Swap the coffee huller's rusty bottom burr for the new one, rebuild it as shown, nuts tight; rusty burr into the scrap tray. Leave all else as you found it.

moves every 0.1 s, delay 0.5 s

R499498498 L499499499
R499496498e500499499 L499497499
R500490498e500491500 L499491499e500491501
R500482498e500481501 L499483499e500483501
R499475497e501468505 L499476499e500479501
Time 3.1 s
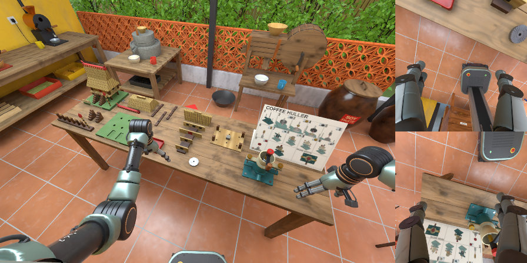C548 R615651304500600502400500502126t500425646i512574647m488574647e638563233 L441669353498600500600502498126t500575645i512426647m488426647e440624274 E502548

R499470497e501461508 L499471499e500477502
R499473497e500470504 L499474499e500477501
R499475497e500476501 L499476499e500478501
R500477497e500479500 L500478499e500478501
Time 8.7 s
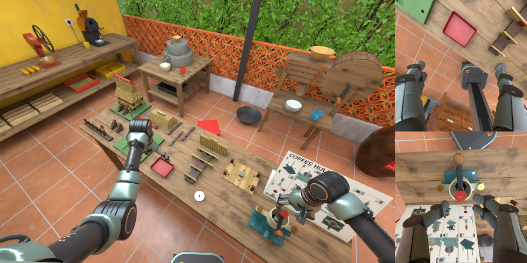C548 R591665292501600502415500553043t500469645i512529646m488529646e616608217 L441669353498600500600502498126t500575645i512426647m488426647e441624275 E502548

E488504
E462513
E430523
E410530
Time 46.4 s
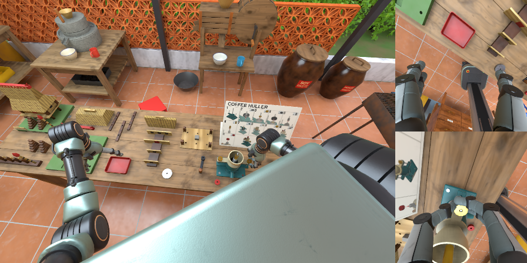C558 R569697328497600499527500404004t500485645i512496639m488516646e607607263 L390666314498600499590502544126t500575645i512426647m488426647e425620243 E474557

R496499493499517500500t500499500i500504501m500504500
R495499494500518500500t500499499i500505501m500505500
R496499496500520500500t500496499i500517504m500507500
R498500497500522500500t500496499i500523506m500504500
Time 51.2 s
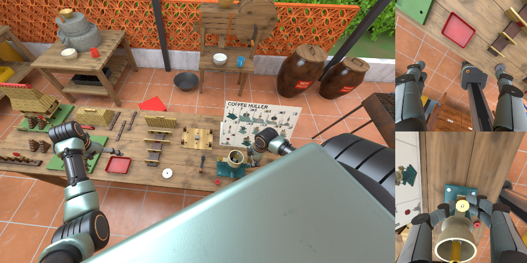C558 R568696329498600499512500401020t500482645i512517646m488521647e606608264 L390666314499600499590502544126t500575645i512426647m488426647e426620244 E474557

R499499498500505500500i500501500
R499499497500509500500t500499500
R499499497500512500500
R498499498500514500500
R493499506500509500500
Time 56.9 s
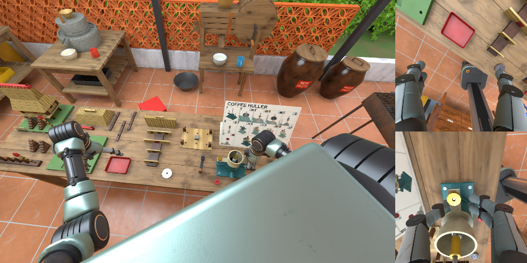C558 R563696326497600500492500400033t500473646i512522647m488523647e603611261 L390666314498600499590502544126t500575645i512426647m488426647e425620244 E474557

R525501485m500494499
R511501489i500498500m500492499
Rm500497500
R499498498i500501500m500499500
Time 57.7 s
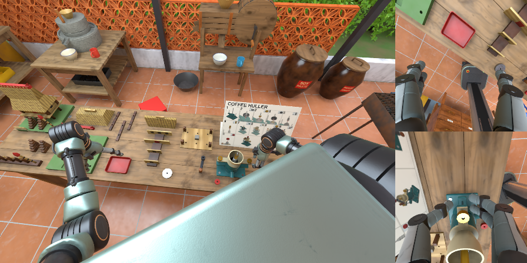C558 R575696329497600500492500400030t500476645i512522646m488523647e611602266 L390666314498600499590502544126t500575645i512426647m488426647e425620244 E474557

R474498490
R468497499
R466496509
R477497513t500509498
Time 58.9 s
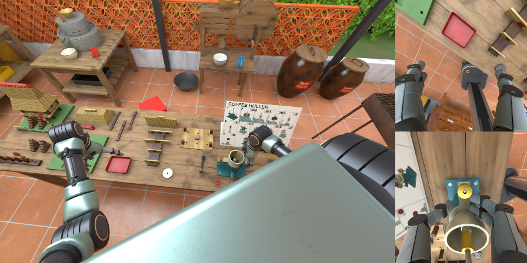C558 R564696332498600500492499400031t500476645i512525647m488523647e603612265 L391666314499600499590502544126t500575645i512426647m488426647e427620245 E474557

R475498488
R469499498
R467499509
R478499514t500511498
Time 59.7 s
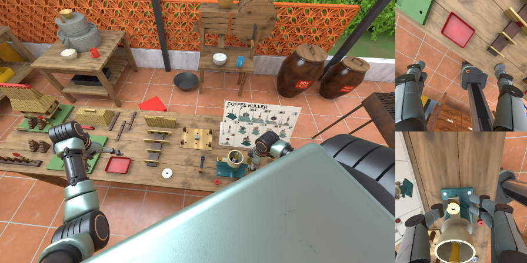C558 R566696325498600501491500400038t500467647i512523647m488523647e605608261 L390665314498600499590502544126t500575645i512426647m488426647e425620244 E474557

R529499491i500491498
R522499484
R503499481i500499500m500494499
R487499482m500498499
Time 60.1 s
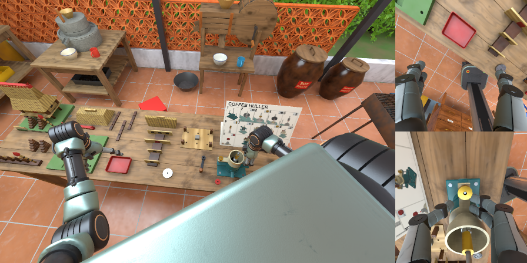C558 R564696332497600499492499400030t500477645i512526647m488523647e603612265 L391666314499600499590502544126t500575645i512426647m488426647e427620245 E474557

R474498490
R467498498
R468499507
R480500512t500508499
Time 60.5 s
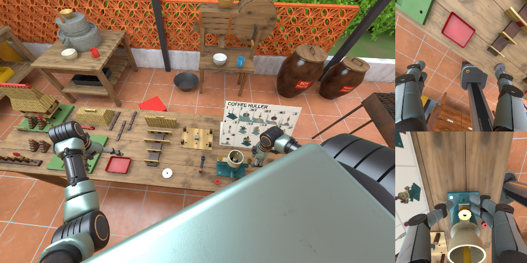C558 R574696329498600500492500400031t500476645i512523646m488525647e611602266 L390666314499600499590502544126t500575645i512426647m488426647e426620245 E474557

R499498517
R515498516t500501500
R527499510
R532501501
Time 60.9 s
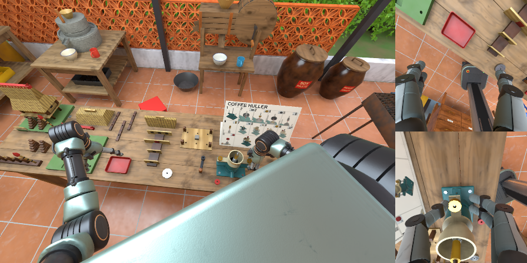C558 R566695326498600501492500400037t500469647i512523647m488522646e606608261 L390666314498600499590502544126t500575645i512426647m488426647e426620244 E474557

R526502491i500492498
R519502484i500495499
R502500480i500498500m500494499
R486499480m500498500
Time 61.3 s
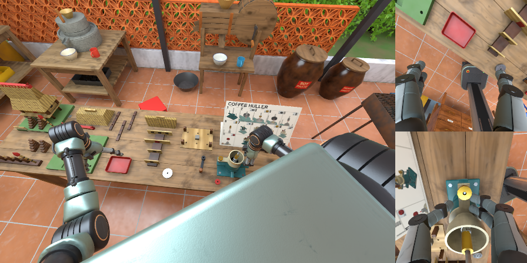C558 R564695332498600499492499400031t500477646i512526647m488522646e603612265 L391666314499600499590502544126t500575645i512426647m488426647e427620245 E474557

R474498487i500501500
R470497496m500501500
R468497507
R478498512t500512498
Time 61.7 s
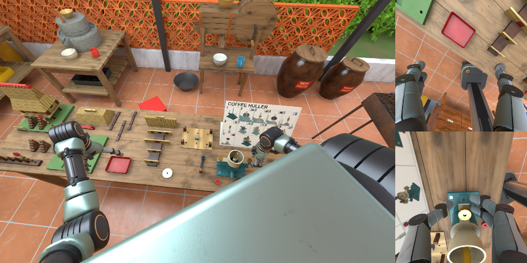C558 R574696329498600500492500400030t500476646i512523646m488524646e611603266 L390666314499600499590502544126t500575645i512426647m488426647e426620245 E474557

R489498510
R498499504t500501499
R511500499t500499500
R519500498
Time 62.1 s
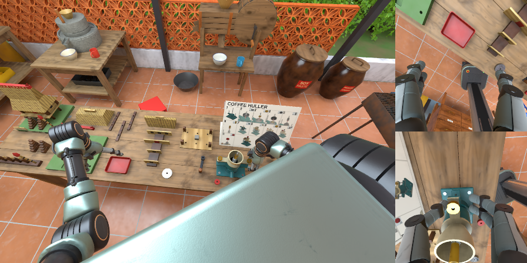C558 R566696325498600501492501400039t500466647i512523647m488522646e606608261 L390665314498600499590502544126t500575645i512426647m488426647e425620244 E474557

R518500498
R512500498
R505500498
hold
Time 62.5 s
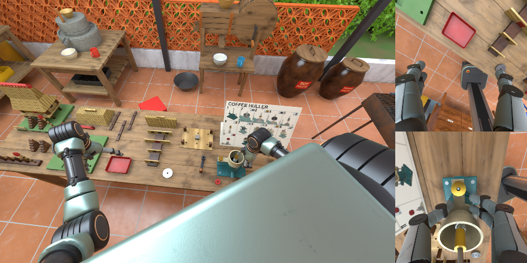C558 R561696329498600500492500400029t500478645i512523646m488523646e601613262 L391666314499600499590502544126t500575645i512426647m488426647e427620244 E474557

hold
Rt500504500i500496500m500496500
Rt500511500i500488500m500489500
Ri500489500m500489500
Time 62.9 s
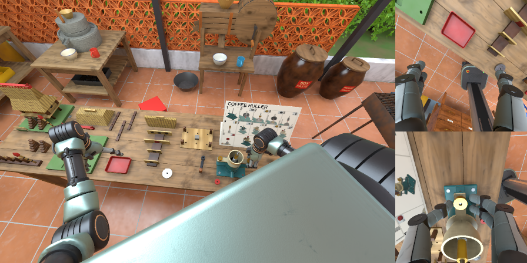C558 R567696328497600500492500400030t500476645i512523646m488523646e606608263 L390666314498600499590502544126t500575645i512426647m488426647e426620244 E474557

R500499499t500502499i500500499m500500499
Rt500506496i500500498m500500498
Rt500512493i500496496m500495496
Rt500513494i500493497m500493497
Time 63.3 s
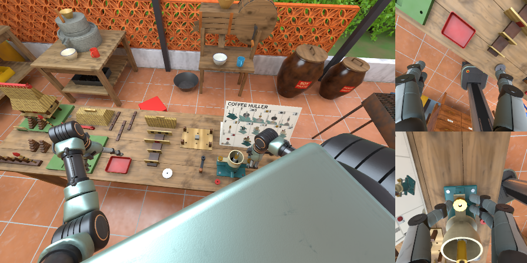C558 R568696328498600500492500400029t500477645i512523646m488523646e606608263 L390666314499600499590502544126t500575645i512426647m488426647e426620244 E474557

Rt500515494i500492497m500491497
Rt500514495i500492498
hold
Ri500493498
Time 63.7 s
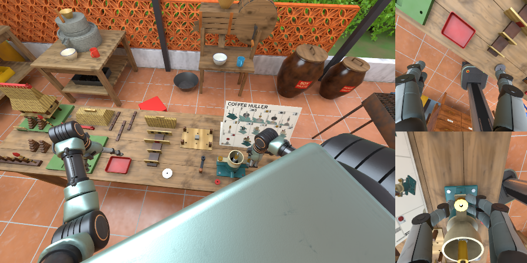C558 R568696328498600500492500400019t500481646i512516646m488517646e606608263 L390666314499600499590502544126t500575645i512426647m488426647e426620244 E474557

R500498497m500492498
R500493497
R500487498
R500485498
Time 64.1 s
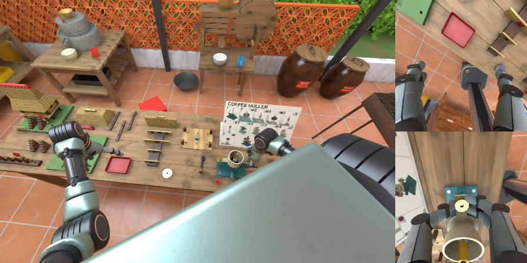C558 R568696328498600500492500400015t500483644i512514644m488516645e606608263 L390666314499600499590502544126t500575645i512426647m488426647e426620244 E474557

R501487498
R500491499
R499494500
hold
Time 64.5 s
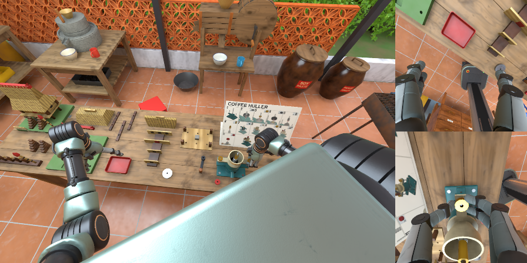C558 R568695328498600500492500400015t500483644i512514645m488516645e607607264 L390666314499600499590502544126t500575645i512426647m488426647e426620244 E474557

Ri500492497m500490496
hold
hold
R510499494500507500500
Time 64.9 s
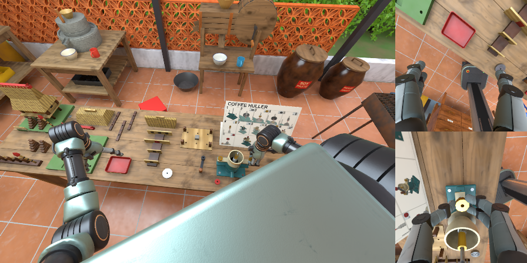C558 R568691329498600500492500400015t500484644i512515645m488516646e611603266 L390666314499600499590502544126t500575645i512426647m488426647e426620245 E474557

R521501490500514500500
R530510485500520500500
R535518482500523500500
R538520480500525500500
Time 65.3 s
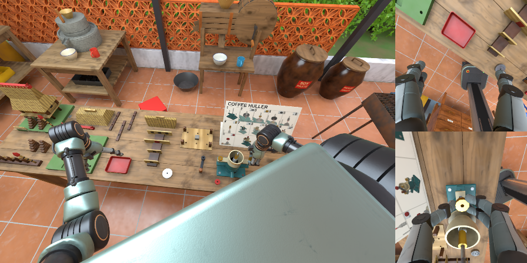C558 R568690329498600500492500400015t500484644i512515645m488516645e611603266 L390666314499600499590502544126t500575645i512426647m488426647e426620244 E474557

R538520480501526500500
R537521480501526500500
R537523481500526500500
R538527482500526499500
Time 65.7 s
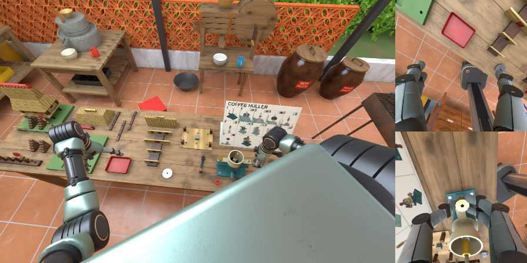C558 R576692325498600500474500403015t500484644i512515645m488516645e617595267 L390666314499600499590502544126t500575645i512426647m488426647e426620244 E474557

R537531483500526499500
R529530487500523500500
R522528491500520500500
R513523494500515499500
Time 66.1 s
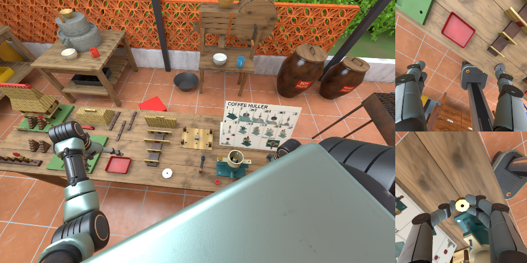C558 R594702317498600502439500421015t500484644i512515645m488516645e620589264 L390666314499600499590502544126t500575645i512426647m488426647e426620244 E474557

R505518496501510499500
R502513498
R500509499500501500500
R500505499
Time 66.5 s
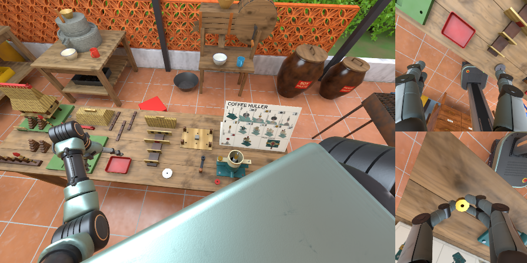C558 R609715311498600502414500449015t500484644i512515645m488516645e616596259 L390666314499600499590502544126t500575645i512426647m488426647e426620245 E474557

R499503499t500509497i500494498m500492498
Rt500503499i500498499m500497499
Rt500499500i500501500m500501500
Rt500498500i500502500m500502500
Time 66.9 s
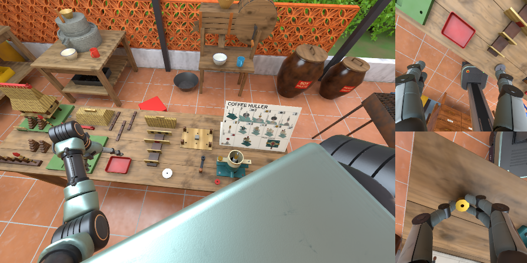C558 R614724309499600502407500464015t500484644i512515645m488516645e611603258 L390666314499600499590502544126t500575645i512426647m488426647e426620245 E474557

Rt500497500i500503500m500503500
Rt500496500i500504500m500504500
Rt500493500i500509501m500508500
hold
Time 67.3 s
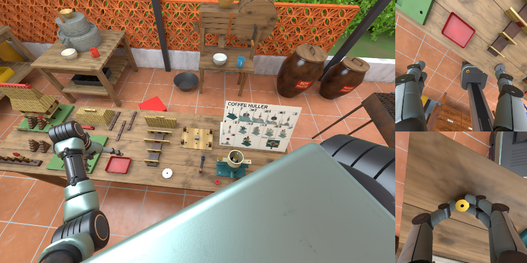C558 R614726309499600502407500464016t500483645i512515645m488516646e609605259 L390666314498600499590502544126t500575645i512426647m488426647e426620245 E474557

Rt500495501m500505501
hold
hold
Rt500499500
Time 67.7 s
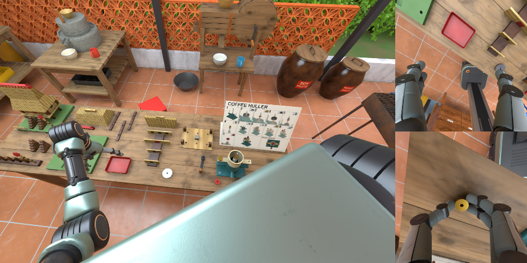C558 R614726309499600502407500463022t500480645i512518645m488519646e609605259 L390666314499600499590502544126t500575645i512426647m488426647e426620245 E474557

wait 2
R497486500500503500500
R493473499500506500500
R482468494500513500500
R470468490500521500500t500503500i500498501m500497500
R461468489500526500500t500505499i500497500m500496499
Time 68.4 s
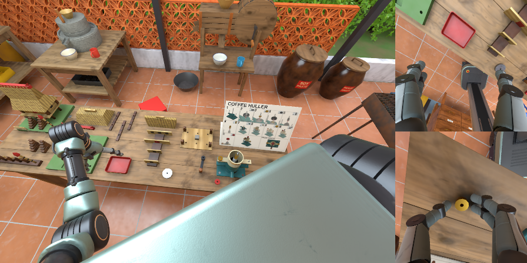C558 R614726309499600502407500463037t500473646i512526646m488526647e609605259 L390666314499600499590502544126t500575645i512426647m488426647e426620245 E474557

R457470488500528500500t500502500i500499500m500498500
R455470490500529500500t500507498i500495499m500495499
R455470493500529500500t500500501i500499500m500500501
R452471496500530500500
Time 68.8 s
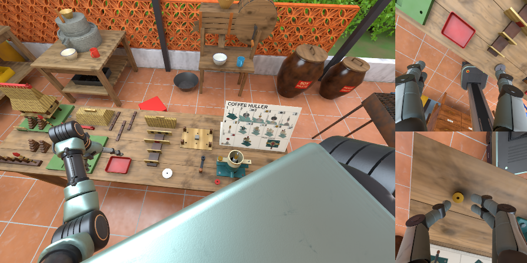C558 R610717309500600502404500473037t500472646i512526646m488526647e615597258 L390666314499600499590502544126t500575645i512426647m488426647e426620245 E474557

R451475499500530500500t500498501
R450478501500530501500t500499500
R450479502500529501500m500500499
R449480504500529500500
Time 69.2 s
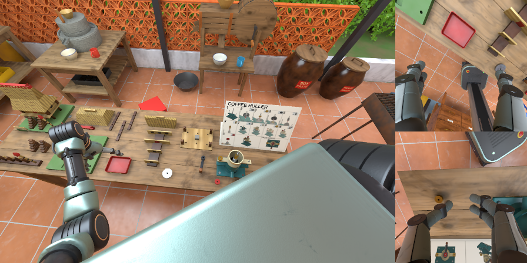C558 R593704304501600502401501513030t500476645i512523646m488523646e621589257 L390666314499600499590502544126t500575645i512426647m488426647e426620245 E474557

R446482507500529500500
R447485513500529500500
R448488519500529500500
R454496528500529500500
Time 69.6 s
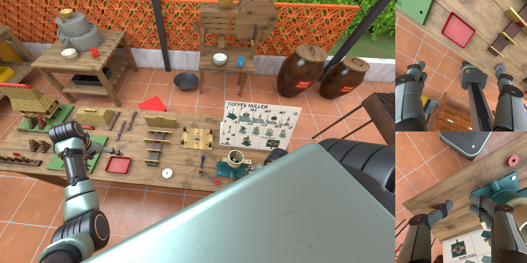C558 R572693303502600502416501555030t500476646i512522646m488523647e617595252 L390666314498600499590502544126t500575645i512426647m488426647e426620245 E474557

R459504537500529500500
R473510539500526499500
R488511536500522500500
R498510528501517500500
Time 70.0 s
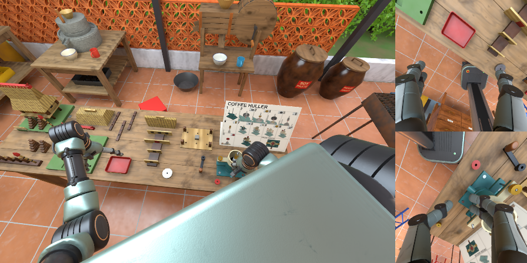C558 R549685306502600501448500585030t500476646i512522646m488523646e594616244 L390666314498600499590502544126t500575645i512426647m488426647e426620245 E474557

R503507518501512500500
R503503510501507500500
R501501506501504500500
hold
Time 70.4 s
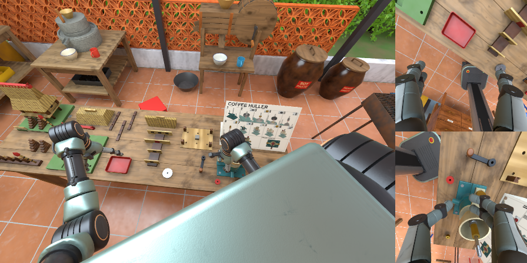C558 R532686320503600499487501599030t500476646i512522646m488523646e569628251 L391666314499600499590502544126t500575645i512426647m488426647e427620245 E474557

hold
hold
hold
hold
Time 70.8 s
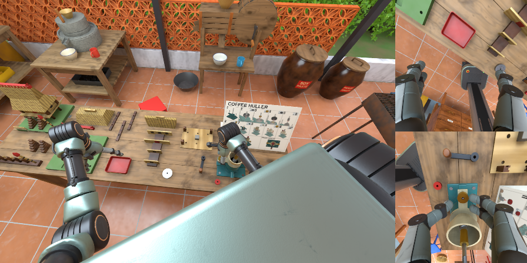C558 R531690329503600499507501600030t500476646i512522646m488523646e567629260 L391666314499600499590502544126t500575645i512426647m488426647e426620244 E474557

hold
hold
R501500499
hold
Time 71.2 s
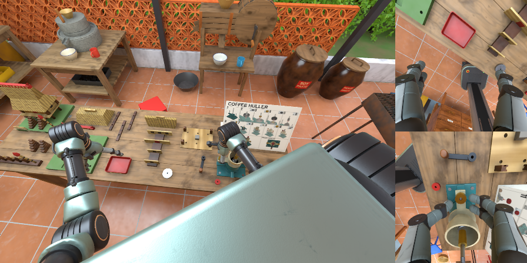C558 R531690330503600499508500600030t500476646i512522646m488523646e567629260 L391666314499600499590502544126t500575645i512426647m488426647e426620244 E474557

hold
R500507498
R499514497
R499515497
R501511497
R507506490
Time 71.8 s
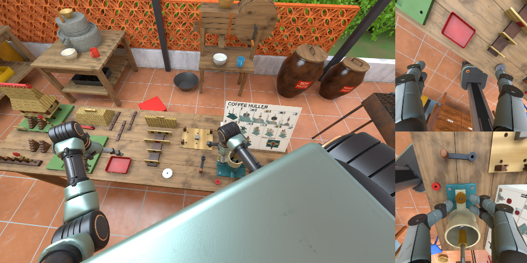C558 R532690330503600500508500600030t500476646i512522646m488523646e567629260 L391666314499600499590502544126t500575645i512426647m488426647e426620244 E474557

R510503484
R496500489
R480499497499500500500i500494499
R475498506i500490499
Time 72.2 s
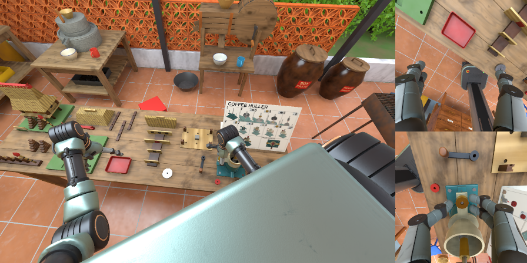C558 R531696329503600499508500600030t500476646i512522646m488523646e566629260 L391666314499600499590502544126t500575645i512426647m488426647e426620244 E474557

R478498513i500493499m500493500
R495498518i500498500m500492499
R512497518i500501500m500497500
R526497511
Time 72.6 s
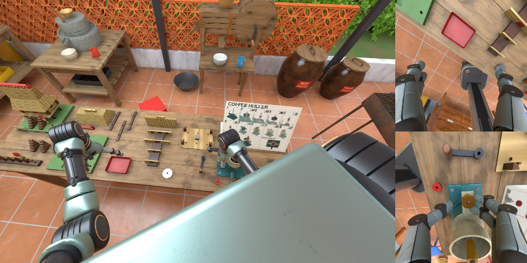C558 R531697326504600500508500600035t500476646i512530648m488526647e566629256 L390666314499600499590502544126t500575645i512426647m488426647e426620244 E474557

R532499500
R533500489t500505499
R521499484t500510498
R503500480t500505499
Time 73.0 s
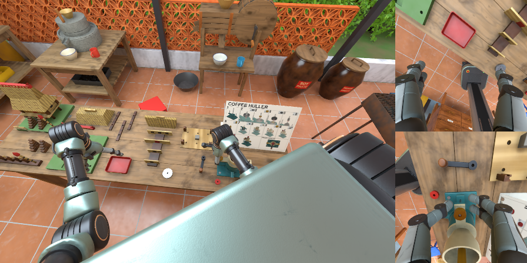C558 R527696332503600499508501600029t500476646i512521647m488523647e560630262 L391666314499600499590501544126t500575645i512426647m488426647e427620245 E474557

R487500482t500501500
R474499489
R466499497t500499500
R469500506i500490498
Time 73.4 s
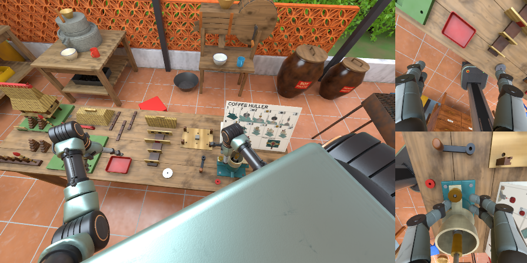C558 R537696331503600499508501600031t500474646i512523647m488523647e571628263 L391666314499600499590502544126t500575645i512426647m488426647e426620245 E474557

R477500513
R496500517i500498499m500493498
R514499517m500498499
R527500509i500501500
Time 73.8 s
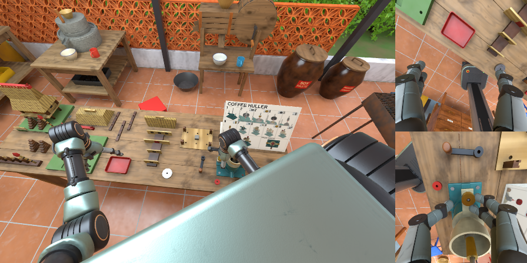C558 R531696326503600500509500600034t500477645i512531648m488524647e567629256 L390666314498600499590502544126t500575645i512426647m488426647e426620244 E474557

R531501498
R532500488
R520499483t500508499
R502499480t500504499
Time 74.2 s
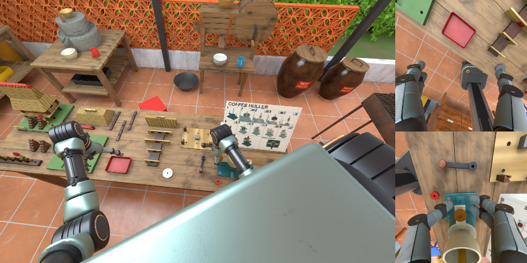C558 R526696332503600499508501600029t500476645i512522646m488523646e559630262 L391666314499600499590501544126t500575645i512426647m488426647e427620245 E474557

R486499482t500501500
R473499490
R466499497i500494499
R470499506i500488498
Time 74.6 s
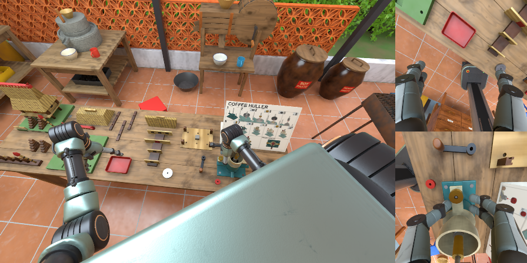C558 R537697330503600499508501600031t500474646i512523646m488523646e570628262 L391666314499600499590502544126t500575645i512426647m488426647e426620244 E474557

R477499513i500493499m500492499
R496499518i500498500m500491499
R514498518i500501501m500497500
R527498510
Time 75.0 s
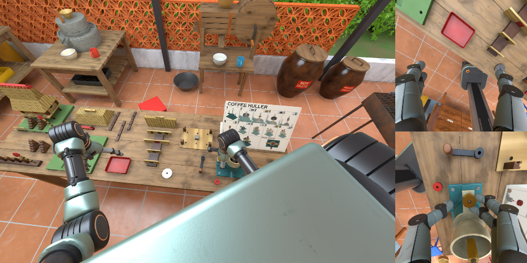C558 R530697325504600500509500600035t500477645i512531647m488526647e566629256 L390666314498600499590502544126t500575645i512426647m488426647e426620244 E474557

R532498499i500501500m500501500
R531500489
R521500485t500508498
R504500481
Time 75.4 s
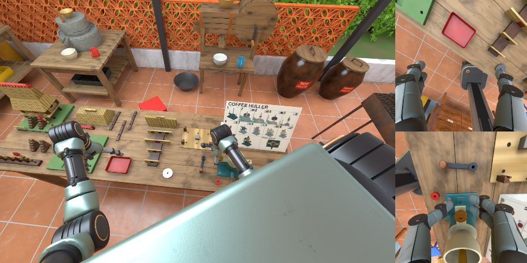C558 R526696332503600499508501600029t500476645i512522646m488522646e559630262 L391666314499600499590501544126t500575645i512426647m488426647e427620245 E474557

R489499482t500501500
R475499490
R467500498
R471500507i500490498
